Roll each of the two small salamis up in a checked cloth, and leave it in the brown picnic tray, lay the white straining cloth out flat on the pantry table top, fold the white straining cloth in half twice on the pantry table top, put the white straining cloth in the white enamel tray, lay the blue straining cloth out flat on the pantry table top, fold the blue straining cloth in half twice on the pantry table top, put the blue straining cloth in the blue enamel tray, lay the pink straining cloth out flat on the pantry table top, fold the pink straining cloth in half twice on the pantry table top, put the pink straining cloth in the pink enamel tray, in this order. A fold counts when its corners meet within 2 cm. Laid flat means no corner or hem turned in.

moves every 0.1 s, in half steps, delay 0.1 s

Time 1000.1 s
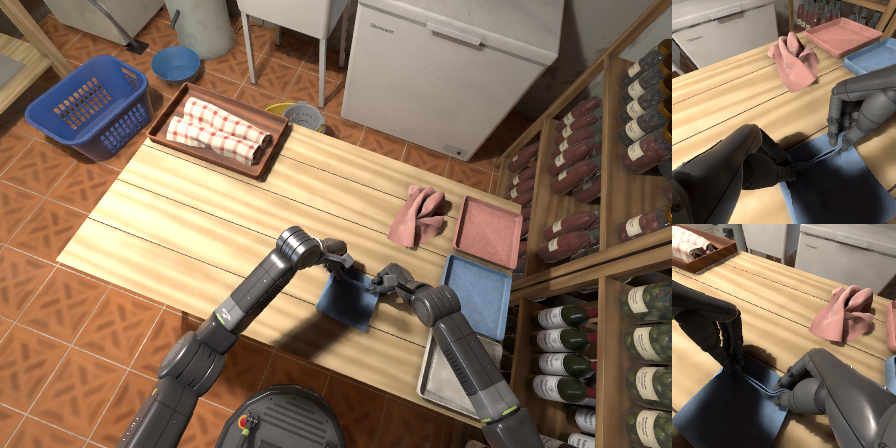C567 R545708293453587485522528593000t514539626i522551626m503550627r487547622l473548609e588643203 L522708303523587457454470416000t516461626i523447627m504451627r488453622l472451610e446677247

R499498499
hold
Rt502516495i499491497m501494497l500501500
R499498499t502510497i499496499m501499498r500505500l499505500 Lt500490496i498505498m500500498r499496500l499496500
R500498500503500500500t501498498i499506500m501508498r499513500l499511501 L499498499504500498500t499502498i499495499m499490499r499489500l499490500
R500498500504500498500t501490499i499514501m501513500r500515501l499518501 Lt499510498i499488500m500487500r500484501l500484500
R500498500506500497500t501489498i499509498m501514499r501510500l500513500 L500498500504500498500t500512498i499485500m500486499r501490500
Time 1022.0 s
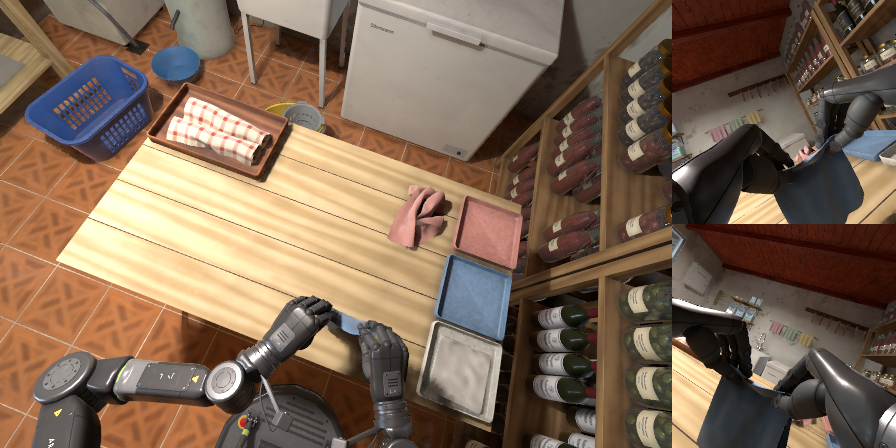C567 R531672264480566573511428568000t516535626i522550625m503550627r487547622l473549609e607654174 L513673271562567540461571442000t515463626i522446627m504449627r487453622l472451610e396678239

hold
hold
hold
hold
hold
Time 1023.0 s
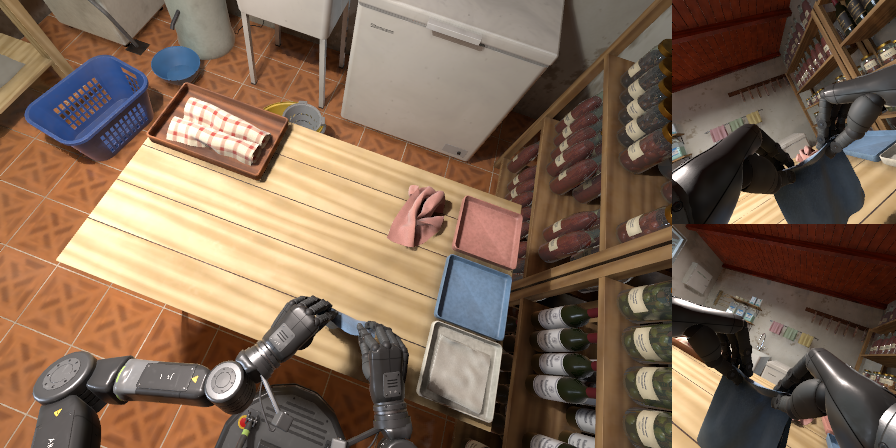C567 R530672264480566573511428568000t516535626i522550625m503550627r487547622l473549609e607654174 L513673271562567540461571442000t515463626i522446627m504449627r487453622l472451610e396678239

Re495532487
Re491552481
Rt500520494m501493497e486560476 L500500497
Rt500519494m501494497e483560477
Re481560477
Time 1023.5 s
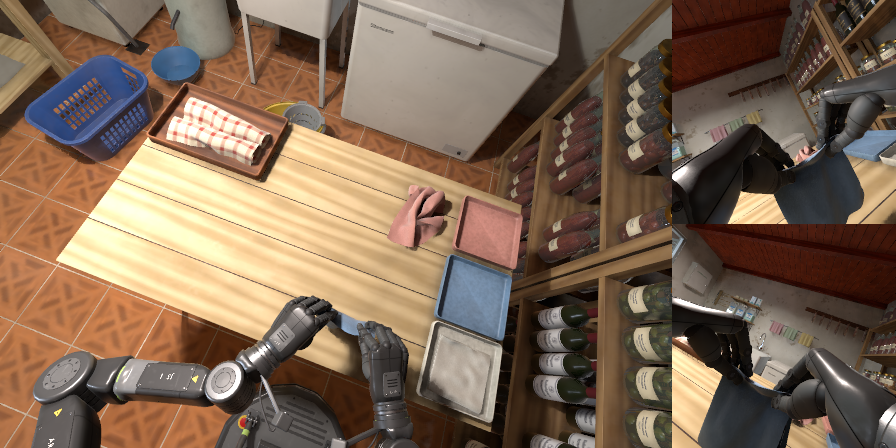C567 R530672264480566573511428568000t516535626i522550625m503550627r487547622l473549609e606663171 L513673271562567540461571442000t515463626i522446627m504449627r487453622l472451610e396678239

Re476560478 L499498499
Re472560477
Re468560479
Re468554481
hold
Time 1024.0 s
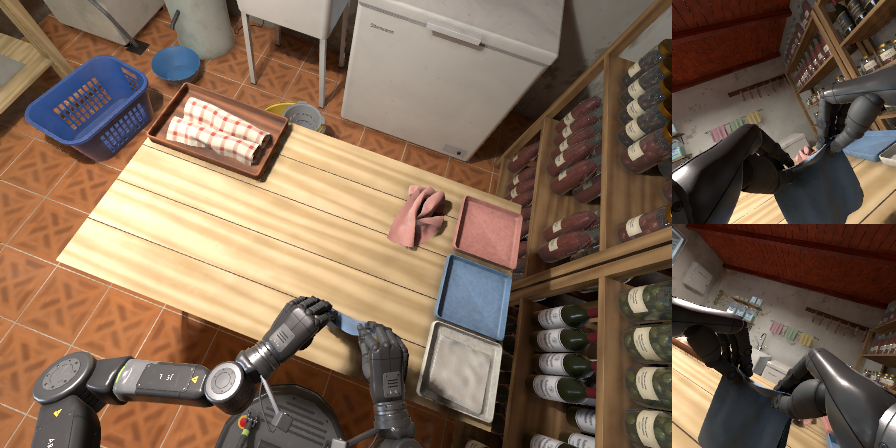C567 R530672264480566573511428568000t516535626i522550625m503549627r487547622l473549609e599678166 L513673271562567540461571442000t515463626i522446627m504449627r487453622l472451610e396678239

hold
hold
hold
hold
B502499500
B512495500
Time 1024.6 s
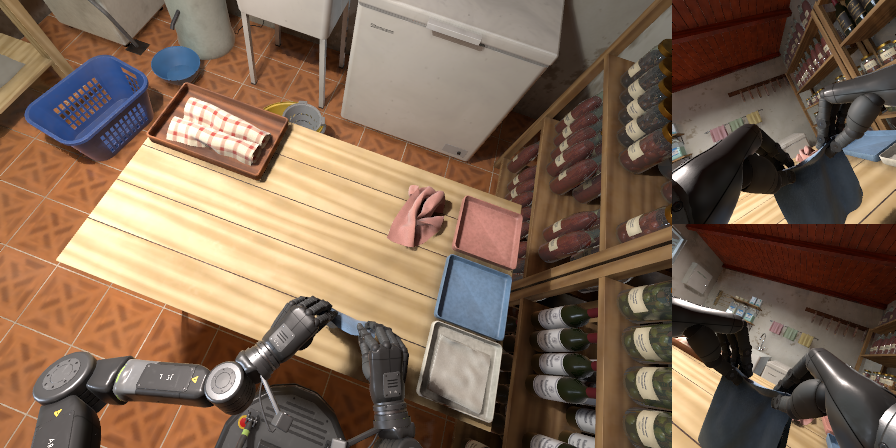C567 R530672264480566573511428568000t516535626i522550625m503549627r487547622l473549609e597682164 L513673271562567540461571442000t515463626i522446627m504449627r487453622l472451610e396678239

B526488500
B538482500
B547479500
B549478499
B545480499
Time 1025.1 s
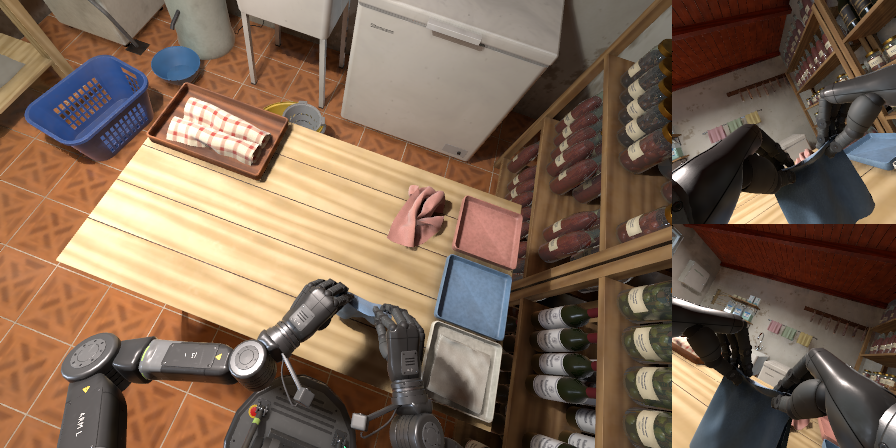C567 R542672275480566573511428568000t516535626i522550625m503549627r487547622l473549609e608681176 L524673282562567540461571442000t515463626i522446627m504449627r487453622l472451610e408678250

B534484500
B520491500
hold
hold
hold
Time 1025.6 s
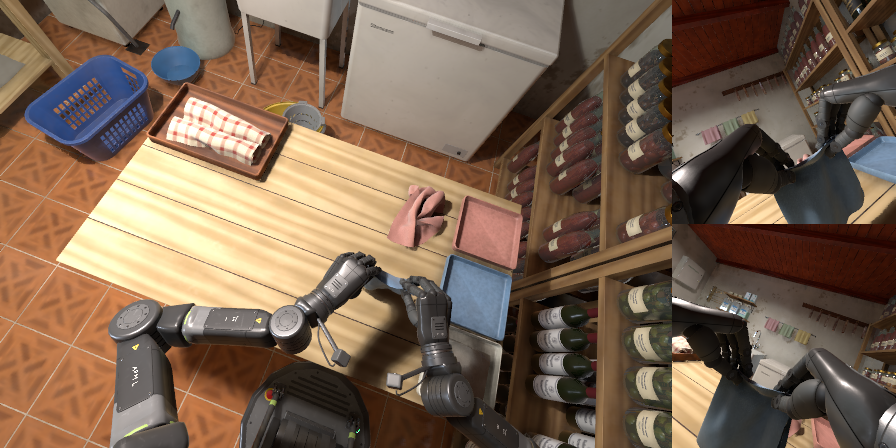C567 R555672287480566573512428568000t516535626i522550625m503549627r487547622l473549609e620682187 L537673294562567540460571442000t515463626i522446627m504449627r487453622l472451610e419678262

hold
hold
hold
hold
hold
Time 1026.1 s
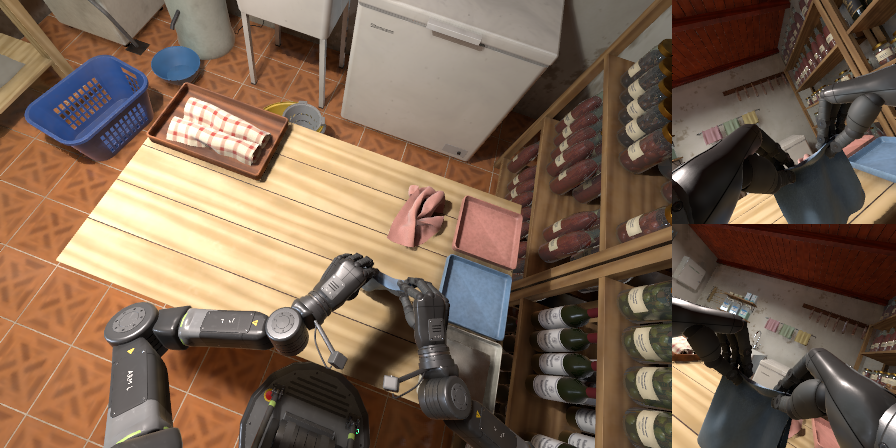C567 R554672287480566573511428568000t516535626i522550625m503549627r487547622l473549609e620682187 L536673294562567540460571442000t515463626i522446627m504449627r487453622l472451610e419678262

hold
hold
hold
hold
hold
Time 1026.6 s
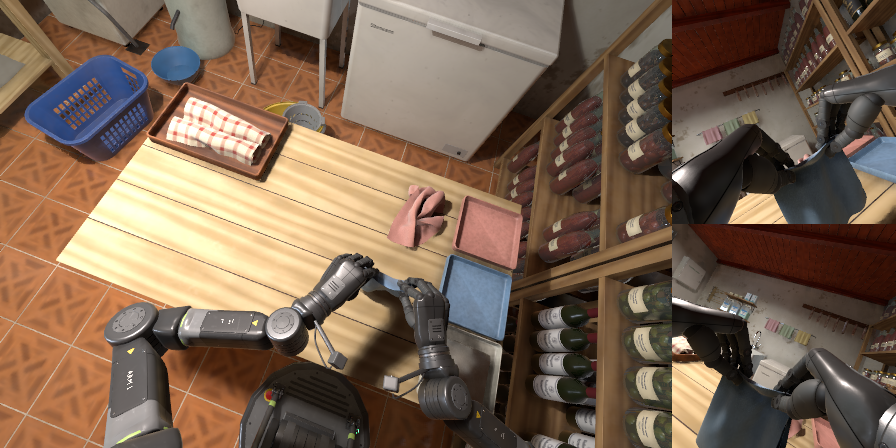C567 R554672287480566573511428568000t516535626i522550625m503549627r487547622l473549609e620682187 L536673294562567540460571442000t515463626i522446627m504449627r487453622l472451610e419678262

hold
hold
hold
hold
hold
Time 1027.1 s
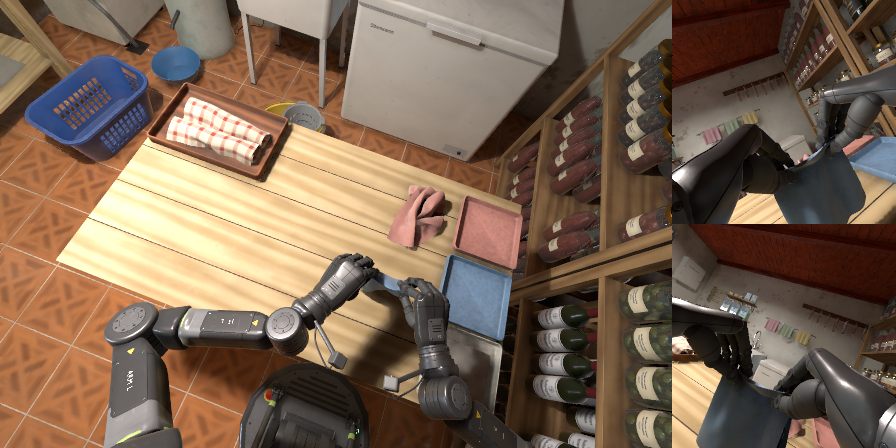C567 R554672287480566573511428568000t516535626i522550625m503549627r487547622l473549609e620682187 L536673294562567540460571442000t515463626i522446627m504449627r487453622l472451610e419678262

hold
hold
hold
hold
R516498501 L516498501
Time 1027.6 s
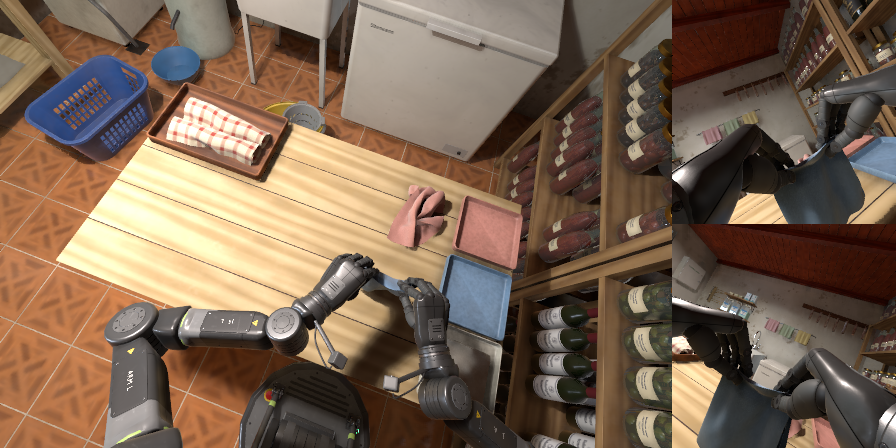C567 R554672287480566573511428568000t516535626i522550625m503549627r487547622l473549609e620682187 L536673294562567540460571442000t515463626i522446627m504449627r487453622l472451610e419678262

R534498504 L534496504
R554498506t500520494m501494497 L554496506
R565496506500502500500t500519494 L567496507500502500500
R570496507 L570496507
R571496508 L570496507503502500500e570506518
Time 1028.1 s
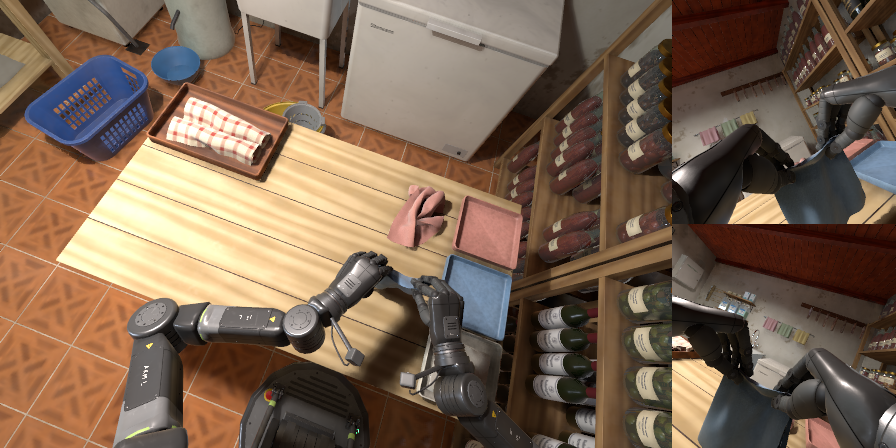C567 R563672288481566573511428568000t516535626i522550625m503549627r487547622l473549609e625677182 L546672295563567540460571442000t515463626i522446627m504449627r487453622l472451610e429681265

R570494507503500500500 L568496509t501482494i498511496e570502516
R570492507503502500500 L567494507t501483494i499510496e570502513
R568494506 L567494507t501481493i499511496m501508496e568502509
R567494507 L567494507501502499500t501479492i499512495e567498507
R568496509 L567496507t501476491i498514495m501509495e565496506
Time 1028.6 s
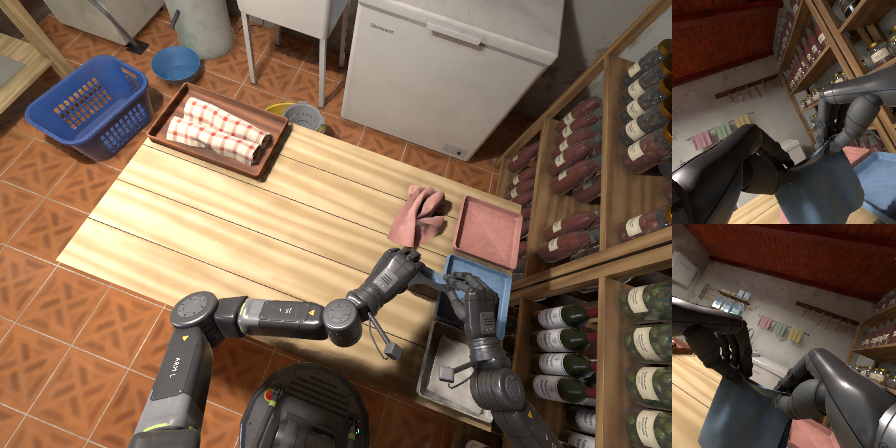C567 R582671290481565574512427567000t516535626i522550625m503549627r487547622l473549609e631669173 L564672298563567540460572443000t516463626i522446627m504449627r487453622l472451610e448682269

R568496509501502499500 L565496506t502474490i498515494m500510495
R568494509 L565496506t502472489i498516494
R568494509 L567494507501502499500t502471488i498516493m500511494
R564496513500502500500 L564498513
R562498519 L560500520
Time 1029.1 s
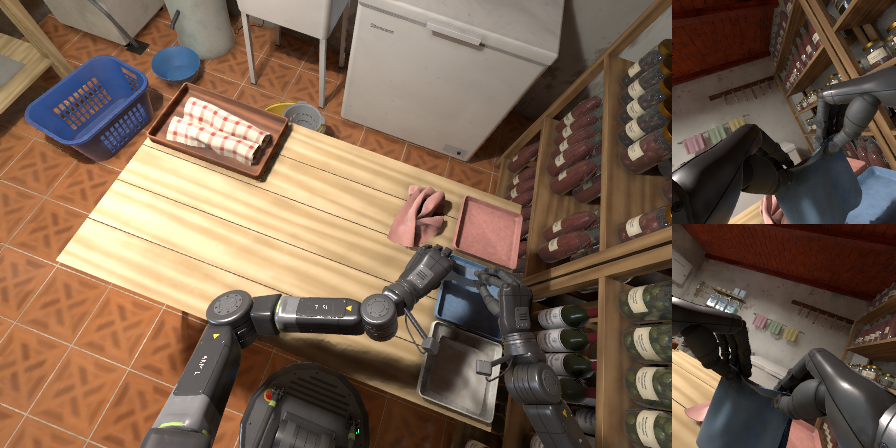C567 R600670293482565574513427567000t516535626i522550625m503549627r487547622l473549609e635663168 L582671300564566539459572445000t515462626i521446627m502449627r487453622l472451610e465680269

R559498525 L559500527e555478499
R561500529 L558500532500502500500e555474499
R562500530500502500500 L558500532e558474496
R559500530t500520494 L556502530e558474493
R558500529501502499500t501523492i498490496m501493496 L555500532e557460501
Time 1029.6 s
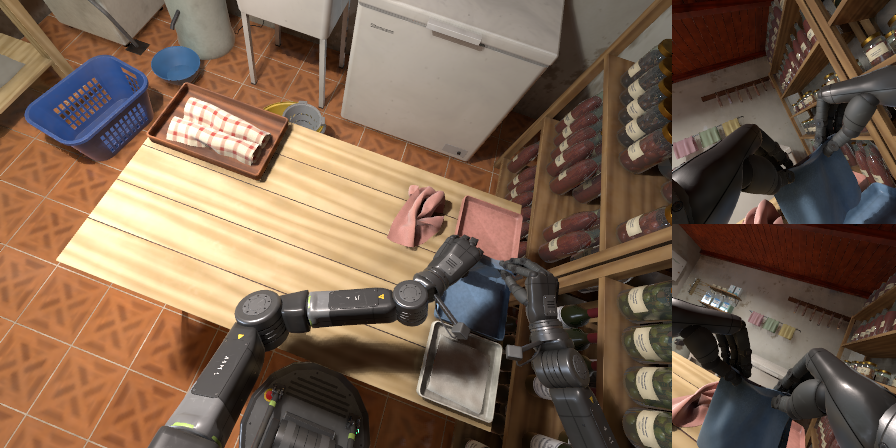C567 R616671300483565574513427567000t516535626i522550625m503550627r487547622l473549609e636658171 L599672306564566538458572445000t514462626i520446626m501450627r487453622l472451610e480675268

R555500532501502499500t500520494i499491497m501494497 L555502535e554448504
R550508538t500519494 L548508542e552444502
R543510542t501521493i499490496 L539512547e551448495
R528510537t500520494 L527512541e544460491
R518506525i498490496 L515508528e532476489
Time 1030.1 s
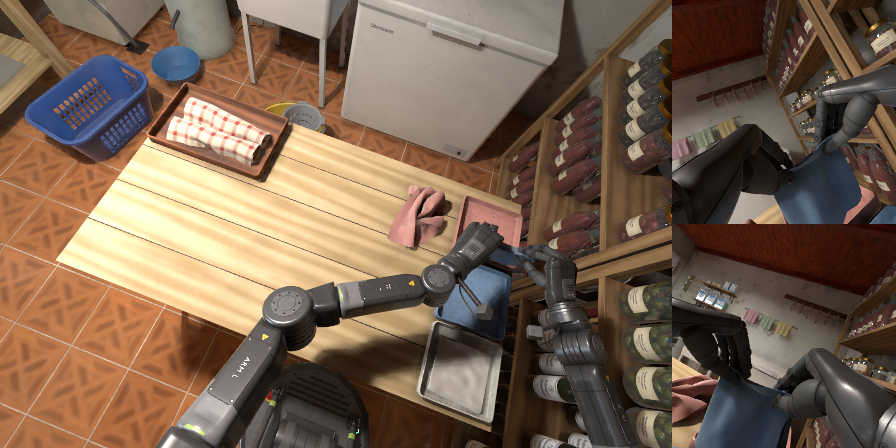C567 R631673309484564575514427566000t516536626i522551626m503550627r487547622l473549609e636654180 L613674316564566538458572445000t514462626i520446626m501450627r487453622l472451610e494663268

R506502511t500518494i499490496 L503504514e517488494
Lt503475490i500515494m503509495e507496495
L494496500t502482494i501511496m503507497
Lt502484495i500510497
L497498500500502500500
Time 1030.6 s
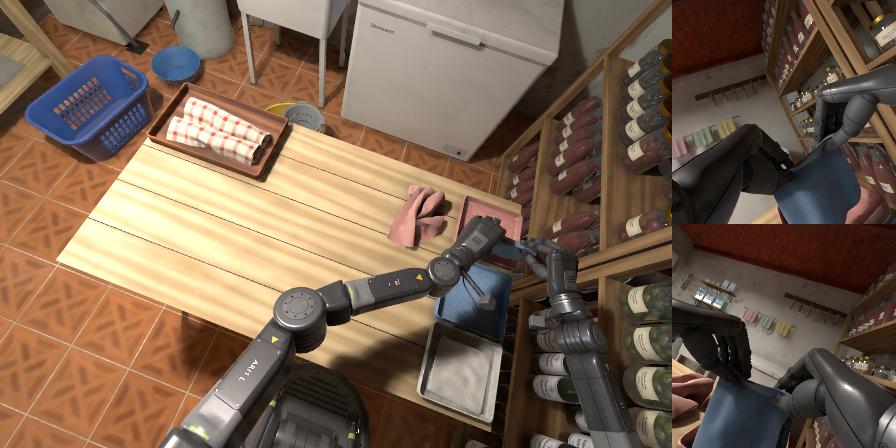C567 R633674313484564575514426566000t516536626i522551626m503550627r487547622l473549609e635654183 L615676320564566539458573445000t515462626i521446627m502449627r487453622l472451610e498660267

hold
hold
hold
hold
L494496497
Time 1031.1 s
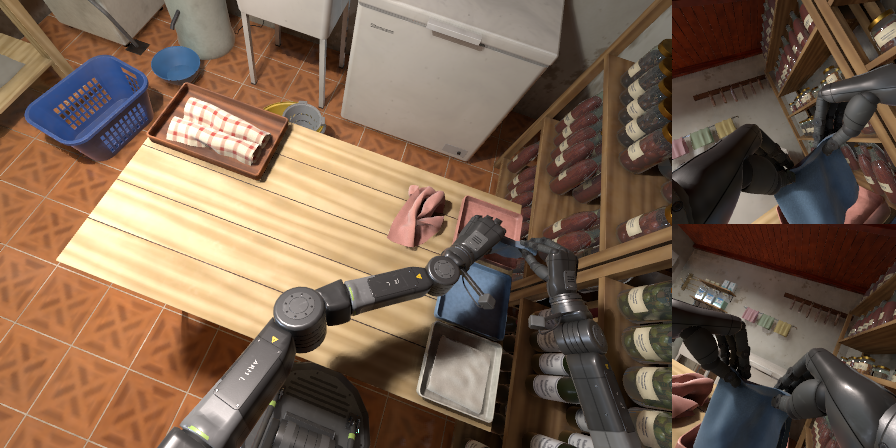C567 R633674313484564575514426566000t516536626i522551626m503550627r487547622l473549609e635654184 L616676320565566538458572446000t515463626i520446627m503450627r487453622l472451610e498660267

R496496499 L493494499
hold
L496496499
hold
hold
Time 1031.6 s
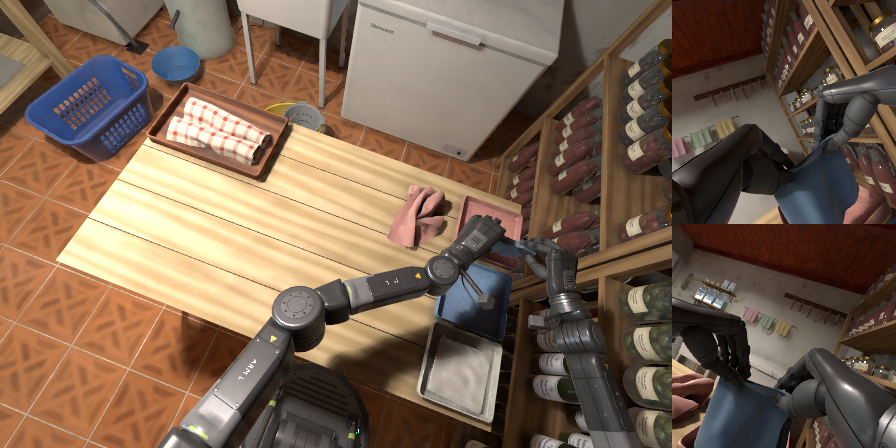C567 R633674313484564575514426566000t516536626i522551626m503550627r487547622l473549609e635654184 L615676320565566538458572446000t515463626i520446627m503450627r487453622l472451610e497660268

hold
R497496497
hold
hold
hold
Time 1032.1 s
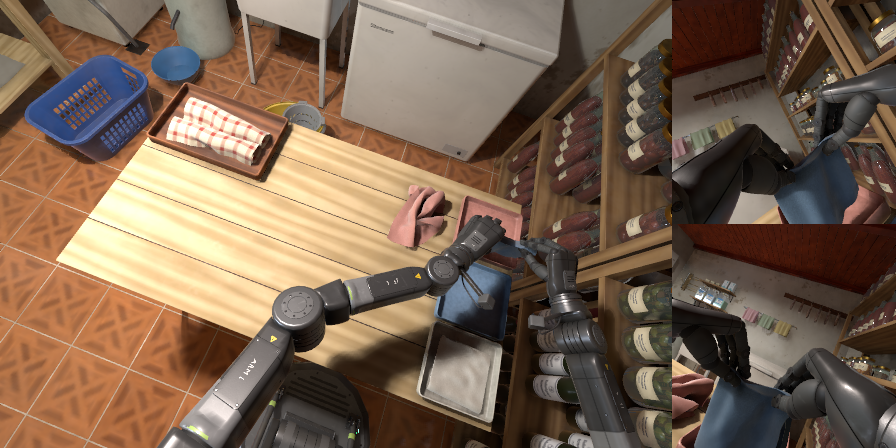C567 R633674313484564575514426566000t516536626i522551626m503550627r487547622l473549609e635654183 L615676320565566538458572446000t515463626i520446627m503450627r487453622l472451610e497660268

hold
hold
hold
hold
hold
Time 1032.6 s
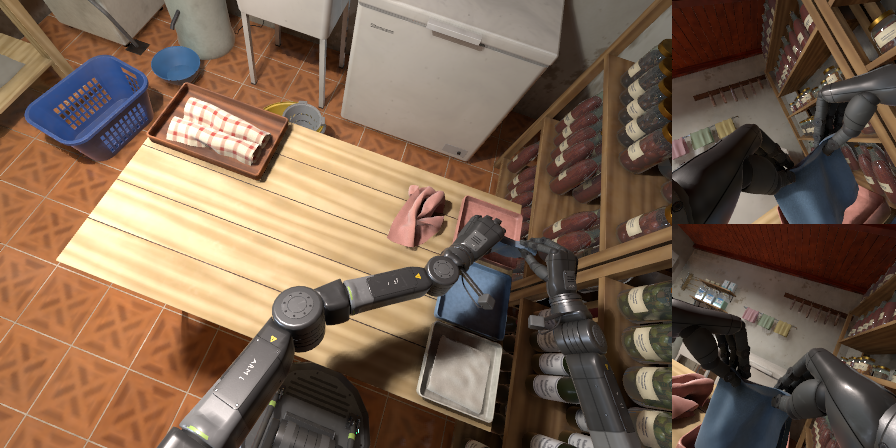C567 R633674313484564575514426566000t516536626i522551626m503550627r487547622l473549609e635654183 L615676320565566538458572446000t515463626i520446627m503450627r487453622l472451610e497660268

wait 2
Re497508500
hold
Re497510500
hold
Re497510500
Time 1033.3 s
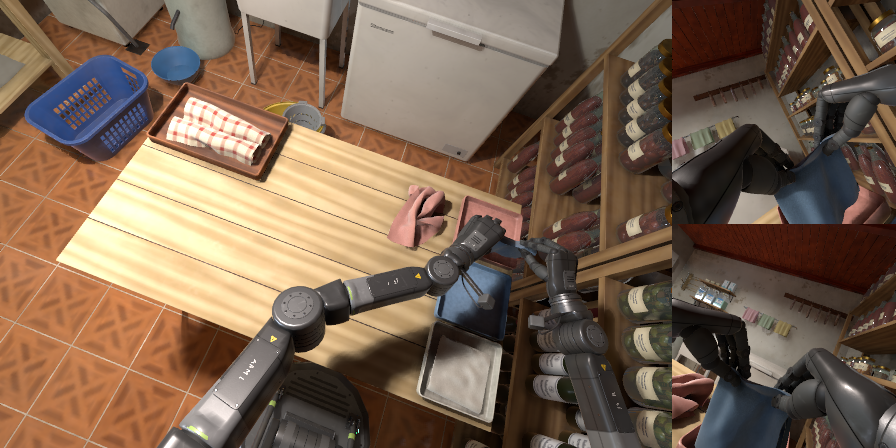C567 R633674313484564575514426566000t516536626i522551626m503550627r487547622l473549609e635655183 L615676320565566538458572446000t515463626i520446627m503450627r487453622l472451610e497660267

hold
Re496514502
hold
Re494516500
Re493520502
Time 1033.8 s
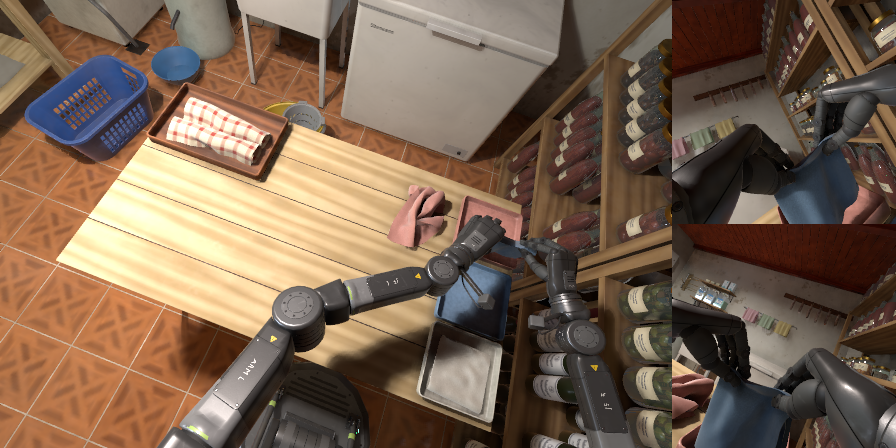C567 R633674313484564575514426566000t516536626i522551626m503550627r487547622l473549609e634657183 L615676320565566538458572446000t515463626i520446627m503450627r487453622l472451610e497660268

Re492524500
Re490526502
Re486532503
Re482540505
R496496499e478548507
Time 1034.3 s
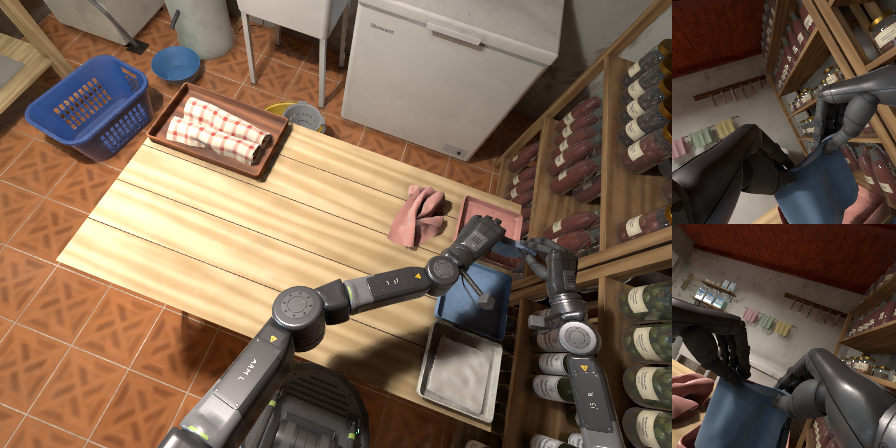C567 R633674313484564575514426566000t516536626i522551626m503550627r487547622l473549609e632663183 L615676320565566538458572446000t515463626i520446627m503450627r487453622l472451610e497660268

Re472554510
Re464556513
Re458558519
Re453558522
Re449556529
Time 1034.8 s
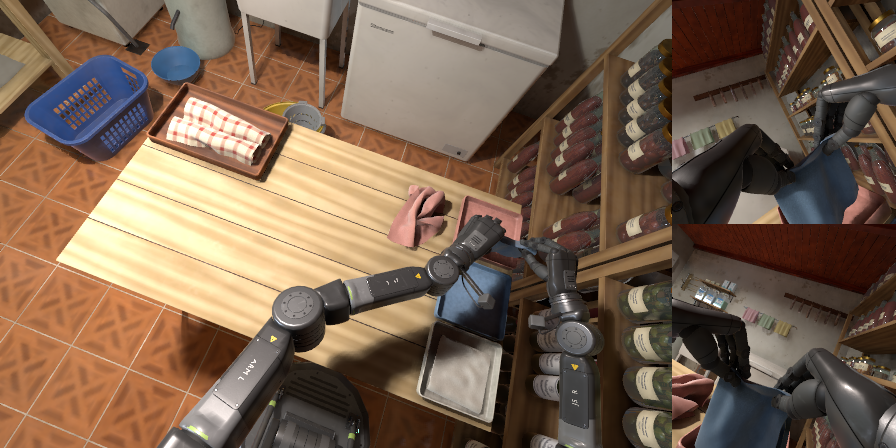C567 R633674313484564575514427566000t516536626i522551626m503550627r487547622l473549609e625676186 L615675320565566538458573446000t515463626i520446627m503450627r487453622l472451610e497660268

Re456542527
hold
R499496499
hold
hold
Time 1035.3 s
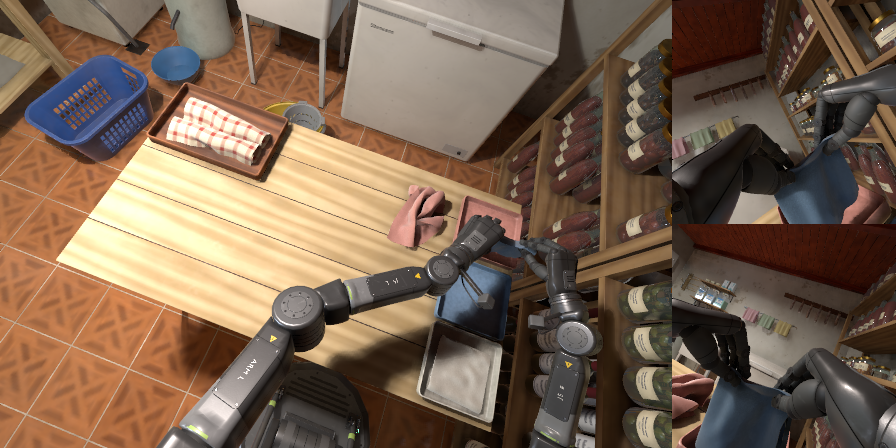C567 R633674313484565575514427566000t516536626i522551626m503550627r487547622l473549609e617684190 L615676320565566538458572446000t515463626i520446627m503450627r487453622l472451610e497660268

hold
R496508499 L496508499500498500500
R496520496500498500500 L494518497e505506494
R495530493500496500500 L494526492500496500500e503506494
R492532488500496500500 L491528486500496500500e499506499
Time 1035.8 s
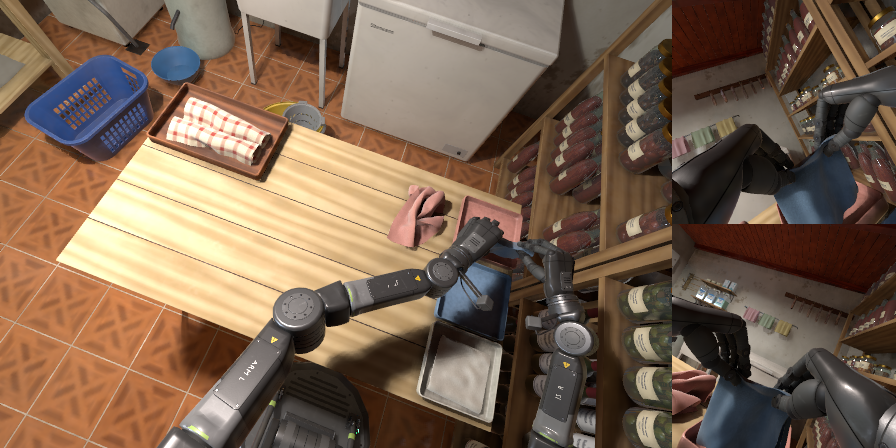C567 R633677312483565575513427567000t516536626i522551626m503550627r487547622l473549609e616685190 L615678320564566539458572445000t515463626i520446627m503450627r487453622l472451610e497661267

R489530476499496501500 L489528474499496499500e490506505
R485520467499496501500 L484520464497496500500e485500511
R483512460497496500500 L483512457497496500500e482496513
R481510458494496500500 L480510457496496502500t501482494i500510496e482500511
R483514460 L480514457494498503500t501483495e485508505
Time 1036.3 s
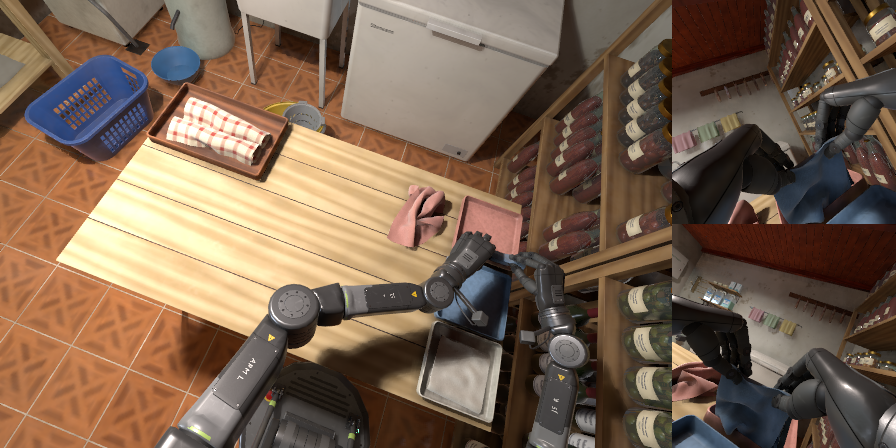C567 R630684305481566573512428568000t516536626i522551626m503550627r487547622l473549609e615689183 L612684312563567540461572443000t515463626i520446627m503450627r487453622l472451610e494662269

R484516461494498503500 L480516460494498503500e485512502
R486522462494498503500 L483522462494498503500
R484524464493498502500 L483526462494498503500
R483526462493498502500 L483524462493498502500
R483524462493498502500 L483524462493498502500
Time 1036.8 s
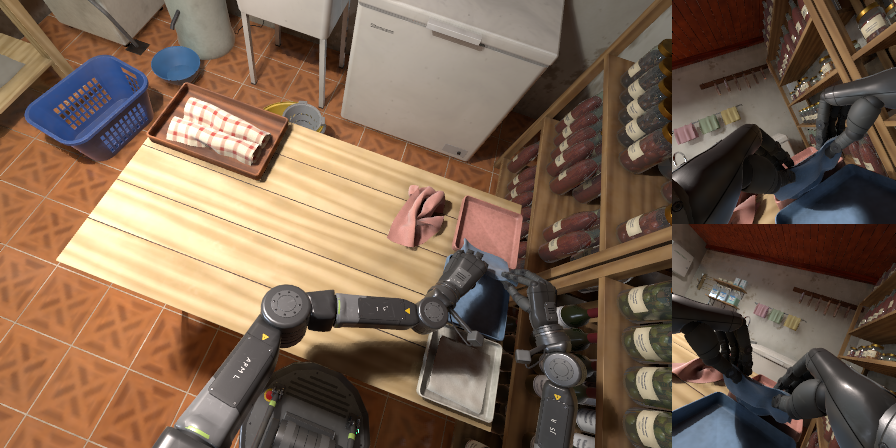C567 R626690296478569569512432572000t516536626i522551626m503550627r487547622l473549609e616690173 L608690302560570538460568438000t515462626i522446627m503449628r487453622l472451610e490665269

R483524462492498503500 L483524462493500502500
R485522467492498503500 L484524464493500505500
R488518472 L488518472494500503500e496506499
R489512482 L489512482496500502500
R493504490499500501500
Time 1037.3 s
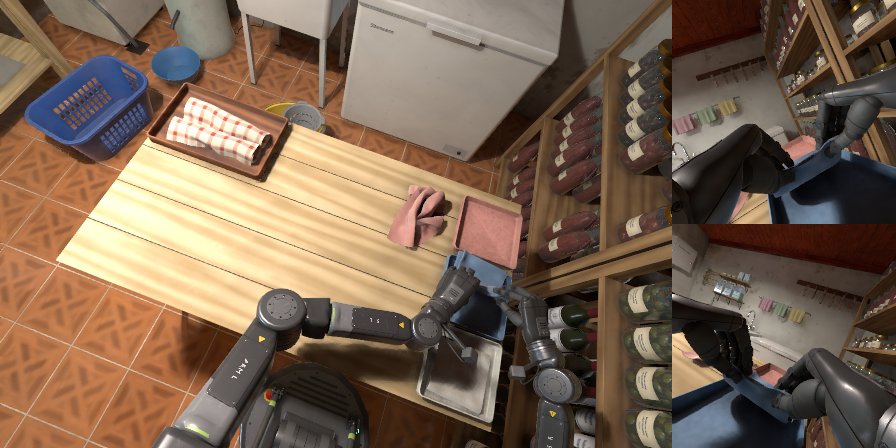C567 R623696287476572565512436576000t516536626i522551626m503550627r487547622l473549609e616691164 L605696294559574534459563434000t515462626i522446627m503449628r487453622l472451610e487670268

L496500496
hold
hold
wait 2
R495502493497500500500 L497502494497500500500
R494506486496500502500 L494506489496500502500
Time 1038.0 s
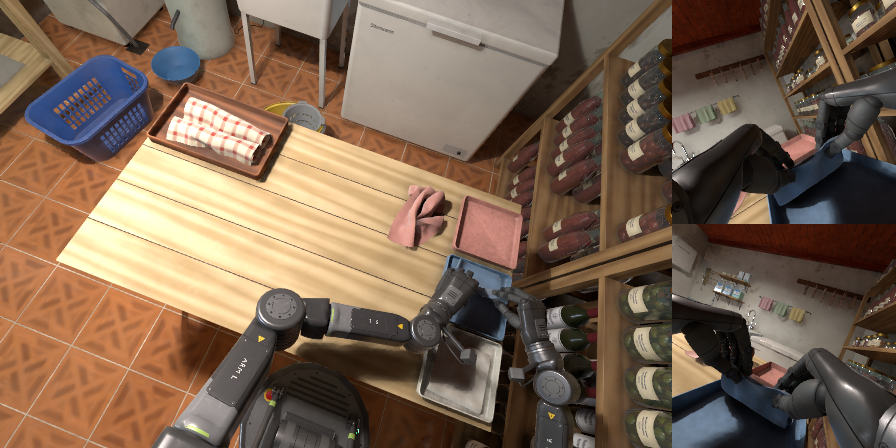C567 R623697287475572564513437576000t516536626i522551626m503550627r487547622l473549609e616691163 L604697293558574533459563434000t515462626i522446627m503449628r487453622l472451610e487670269

R491512478493500502500 L491512481493500502500
R490514472492500503500 L489514476492500503500
R489516471492500503500 L488514475492500503500
R489514471492498503500 L486514474492500503500
R488514472490498502500 L486516474492498503500
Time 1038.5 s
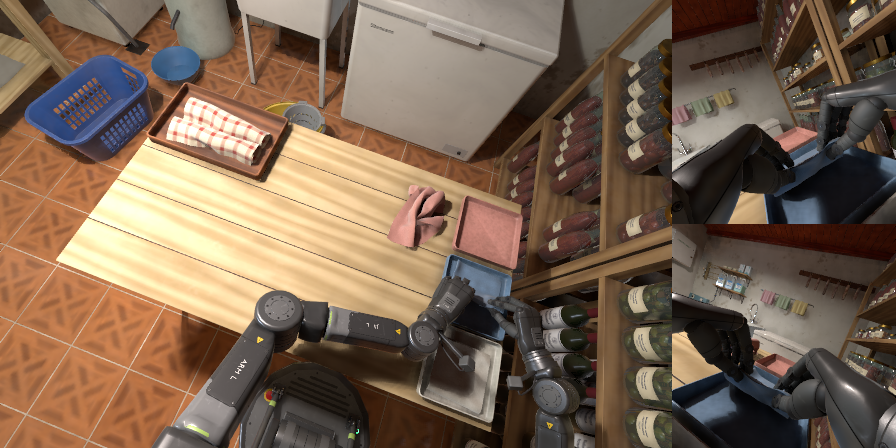C567 R621701281474576560515442580000t516536626i522551626m503550627r487547622l473549609e616690158 L602701288557577529457557430000t515462626i522446627m503449628r487453622l472451610e486672268

R489514474490500502500t500519494 L488516475492498503500e499504499
R491512481493500502500t501522493i498488496m501493497 L489512482493500502500t501482494
R494506486494500503500t501524492i498487495m501492496 L491508489494500503500t501483494
R495502493t500518494i498490496m501494496
Rt500520493i498490496 L497498497t501482494
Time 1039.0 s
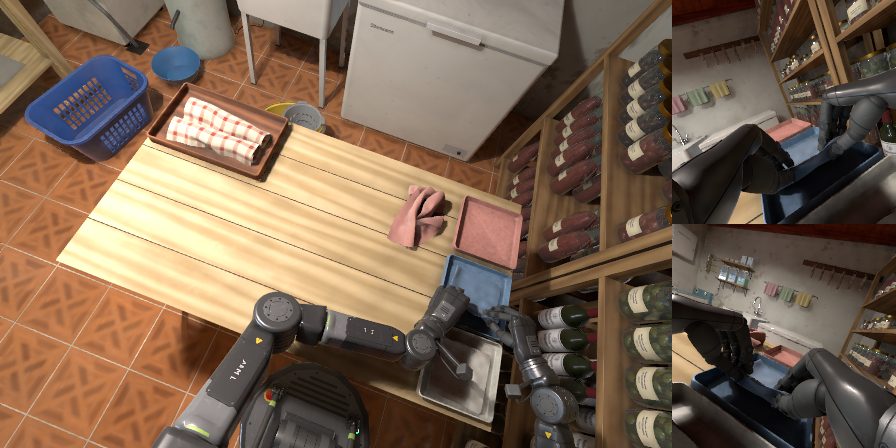C567 R619705275472579554515448584000t516536626i522550626m503550627r487547622l473549609e617689153 L600705282555580524456552426000t515462626i522446627m503449628r487453622l472451610e485674267

Rt501522493i498489496m501493497 Lt501480493i498512496m501508496
Rt501525491i499488495m501492496 Lt501478492i498513495m501509495
Rt501527490i499487495 Lt502475491i498515495
Rt502529489i498485494m502491496 Lt502473490i499516494m502510495
Rt502531487i496484493m502490495 Lt503471488i499517493
